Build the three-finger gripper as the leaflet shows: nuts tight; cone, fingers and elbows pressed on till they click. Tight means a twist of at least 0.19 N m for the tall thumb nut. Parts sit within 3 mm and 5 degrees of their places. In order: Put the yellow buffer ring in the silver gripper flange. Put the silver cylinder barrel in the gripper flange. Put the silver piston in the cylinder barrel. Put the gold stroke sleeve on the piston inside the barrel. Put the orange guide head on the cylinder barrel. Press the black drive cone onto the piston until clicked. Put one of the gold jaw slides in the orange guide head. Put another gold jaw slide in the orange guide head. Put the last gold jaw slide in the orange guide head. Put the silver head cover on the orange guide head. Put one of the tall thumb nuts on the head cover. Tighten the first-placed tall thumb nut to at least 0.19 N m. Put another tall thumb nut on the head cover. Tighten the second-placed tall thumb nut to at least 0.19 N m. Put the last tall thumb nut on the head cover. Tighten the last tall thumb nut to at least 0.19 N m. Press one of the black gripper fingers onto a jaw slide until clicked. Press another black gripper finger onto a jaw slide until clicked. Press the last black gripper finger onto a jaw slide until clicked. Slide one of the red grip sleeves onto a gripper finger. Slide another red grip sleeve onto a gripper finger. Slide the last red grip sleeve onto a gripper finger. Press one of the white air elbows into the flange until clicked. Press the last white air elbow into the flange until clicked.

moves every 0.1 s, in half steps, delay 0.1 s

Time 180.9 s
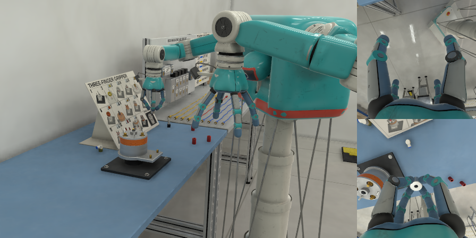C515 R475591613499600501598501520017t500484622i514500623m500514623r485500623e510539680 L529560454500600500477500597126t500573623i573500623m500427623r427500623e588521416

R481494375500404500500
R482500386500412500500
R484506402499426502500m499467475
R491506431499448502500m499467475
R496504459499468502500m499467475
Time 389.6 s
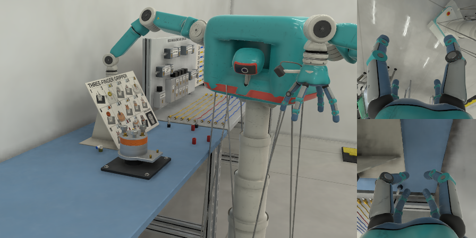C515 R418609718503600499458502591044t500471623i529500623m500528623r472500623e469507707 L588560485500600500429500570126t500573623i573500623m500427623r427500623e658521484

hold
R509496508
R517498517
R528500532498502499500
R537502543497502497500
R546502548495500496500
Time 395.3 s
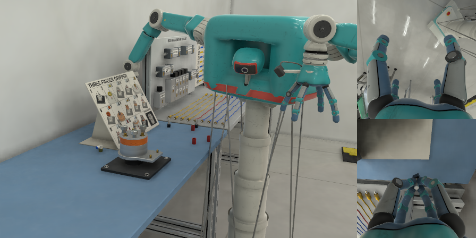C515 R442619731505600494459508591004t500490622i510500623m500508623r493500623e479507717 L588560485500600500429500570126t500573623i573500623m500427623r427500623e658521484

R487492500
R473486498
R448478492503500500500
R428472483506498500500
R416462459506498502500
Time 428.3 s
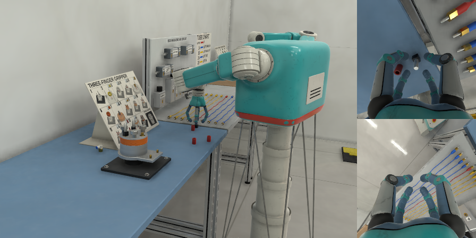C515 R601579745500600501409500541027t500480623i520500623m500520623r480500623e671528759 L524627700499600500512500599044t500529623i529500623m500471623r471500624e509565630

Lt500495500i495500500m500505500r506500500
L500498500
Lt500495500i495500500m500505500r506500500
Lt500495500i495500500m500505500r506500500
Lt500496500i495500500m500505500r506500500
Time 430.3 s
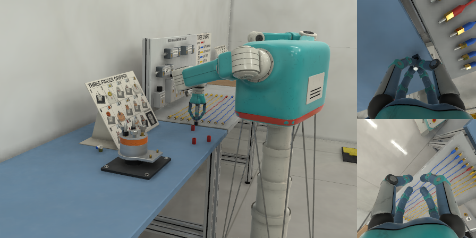C515 R601579745500600501409500541027t500480623i520500623m500520623r480500623e671528759 L524623700499600500512500599004t500509622i511500623m500492623r493500622e508563630

L500476500
hold
L501494498
hold
hold
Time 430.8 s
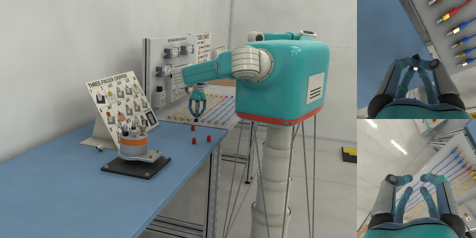C515 R601579745500600501409500541027t500480623i520500623m500520623r480500623e671528759 L524619700499600500512500599004t500509622i511500623m500492623r493500622e507561630

L496488489
L491478477
L481466452
L471456430500498500500e446494440
L459450409e437494420
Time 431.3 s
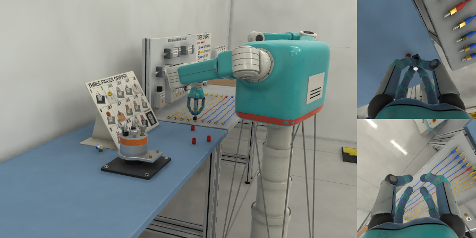C515 R601579745500600500409500541027t500480623i520500623m500520623r480500623e671528759 L521614692499600500512500599004t500509622i511500623m500492623r493500622e502560626

L454450394499498502500
L452452387
L452456387497498500500
L452460384498496499500
L452462384i475501483m501523484r521501485
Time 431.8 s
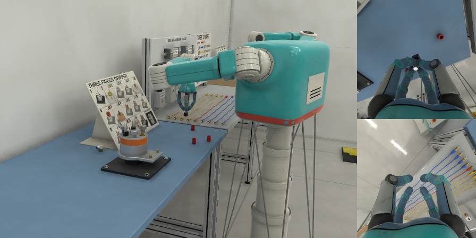C515 R601579745500600500409500541027t500480623i520500623m500520623r480500623e671528759 L508602661498600500510500600004t500509622i511500623m500492623r493500622e485555594

L450464383499498502500i475501483m501523483r521501485
L450468383i475501483m501523483r521501485
L450470383497498500500i475501483m502523484r521501485
L450472383i475501483m502522484r521501485
L450474386497498500500i475501483m502522484r521501485
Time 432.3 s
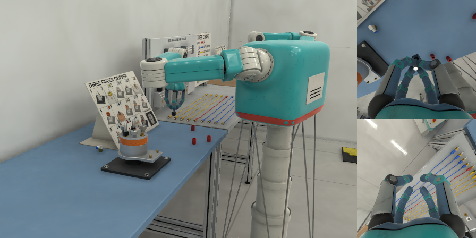C515 R600579745500600500409500541027t500480623i520500623m500520623r480500623e671528759 L496594632498600499508501600003t500509622i511500623m500492623r493500622e482549567

L452476384i475501484m502522484r521501486
L450478383500496500500i475501484m502522484r521501486
L450478383i475501483m502522484r520501486
L450478383497498500500i475501483m502522484r520501486
L450478383497498500500i475501483m502522484r520501486
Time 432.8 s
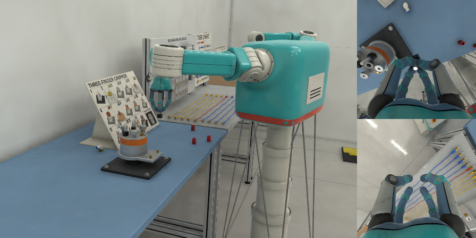C515 R601579745500600500409500541027t500480623i520500623m500520623r480500623e671528759 L483589601497600499506501600003t500509622i511500623m500492623r493500622e493535533

L450482383t501484490i475502483m502522484r520502486
L453490386500498500500t501484490i475502483m502522484r520502486
L459502404t501485490i475502483m502522484r520502486
L469516429499498502500t501485490i475502483m503522484r520502486
L483524459t501485490i475502482m503522484r520502486
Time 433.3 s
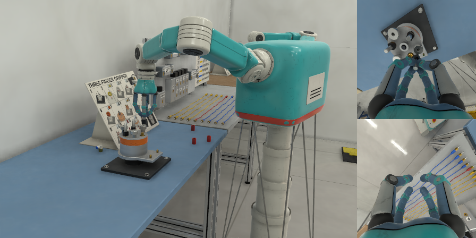C515 R601579745500600501409500541027t500480623i520500623m500520623r480500623e671528759 L470587572497600498504502600003t500509622i511500623m500492623r494500622e512515518

L494526482t501485490i475502482m503522484r520502486
L500514497500500500500t501485491i475502483m503522485r520502487
L502504501t501485491i475502483m503522485r520502487
Lt501485491i475502483m503522485r520502487
Lt501484490i475502482m503522484r520502486
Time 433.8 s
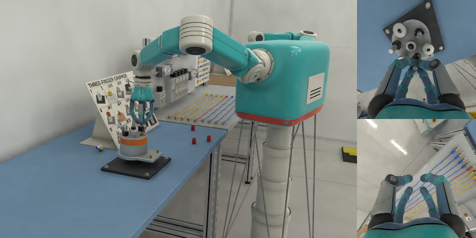C515 R601579745500600501409500541027t500480623i520500623m500520623r480500623e671528759 L469592569496600498504502600003t500509622i511500623m500492623r494500622e513515517

L501496498t501484490i475502483m503522485r519502487
L507500495502502501500t501484490i474502483m503522485r519502487
L512504495t501484490i474502483m503522485r519502487
L510506495t501484490i474502483m503522485r519502487
L504508498t501484490i474502482m504522485r519502487
L500508500t501484490i474502482m504522485r519502487
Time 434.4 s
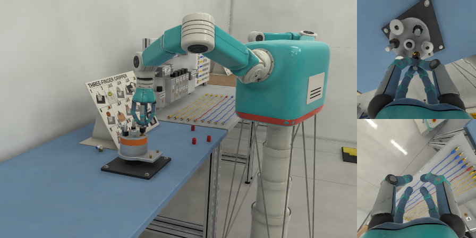C515 R601579745500600501409500541027t500480623i520500623m500520623r480500623e671528759 L470593568496600498505502600003t500509622i511500623m500492623r494500622e514513517

L500506500t501486491i476502483m504519486r516502489
Lt501486491i475502483m504520486r516502489
L501500498t501486491i475502482m504520486r516502489
Lt501486491i474502482m504520486r516502489
Lt501486491i473502482m504521486r517502489
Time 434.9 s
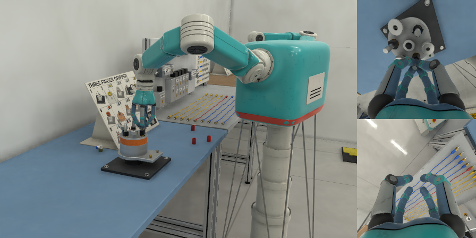C515 R601579745500600501409500541027t500480623i520500623m500520623r480500623e671528759 L470595568496600498505502600002t500508622i512500624m500492622r495500622e514514517

Lt501486490i473502481m504521485r516502489
L500502500t501485490i473502480m504521485r516502489
L502506501t501485490i473502481m505521486r516502490
L502508501t501485491i472502481m505521486r516502490
L501508498t502485491i473502481m505521486r516502490
L500508500502500501500t502485491i472502481m505521486r516502490
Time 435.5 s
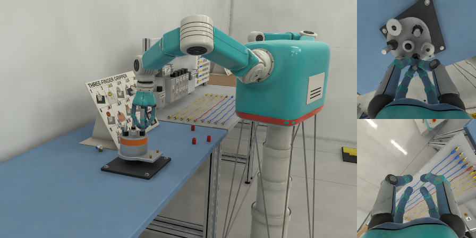C515 R601579745500600501409500541027t500480623i520500623m500520623r480500623e671528759 L470596568495600498505502600002t500508622i512500623m500492622r495500622e513515517

L500508500500500500500t502485491i472502481m505521486r515502490
Lt502485490i472502480m505521486r515502490
Lt502485490i472502480m505521486r515502490
Lt501489493i478502486m502516490r512502493
Lt500496498i492501496m502506497r504501498
Lt500501500i501500500m500499500r499500500
Lt500502500i502500500m500498500r498500500
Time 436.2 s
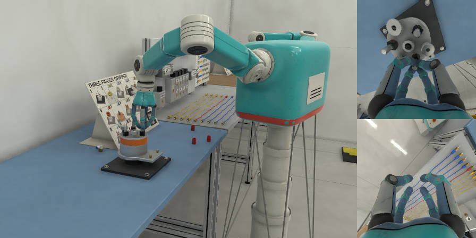C515 R601579745500600501409500541027t500480623i520500623m500520623r480500623e671528759 L471596568495600498505502600004t500509622i513500624m500491623r494500622e513515517

Lt500503500i503500500m500497500r497500500
Lt500504500i503500500m500497500r496500500
Lt500510501i507500500m500490500r488500501
Lt500508501i505500500m500492500
hold
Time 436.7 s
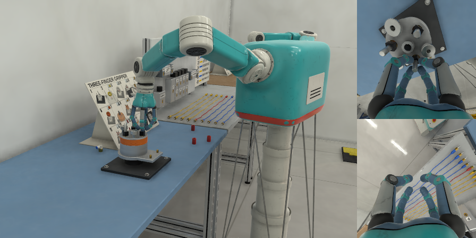C515 R601579745500600501409500541027t500480623i520500623m500520623r480500623e671528759 L470598568495600498505502600019t500517623i518500624m500484623r486500622e513515517

hold
L501494498
L501484498
L500472500
L500462500
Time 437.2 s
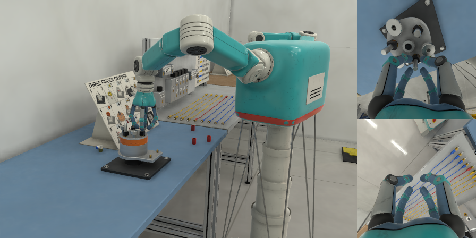C515 R601579745500600501409500541027t500480623i520500623m500520623r480500623e671528759 L470596568495600498505502600026t500520623i520500624m500481623r480500623e513515517

L501458498
L501464498
L500474500
L500486500
hold
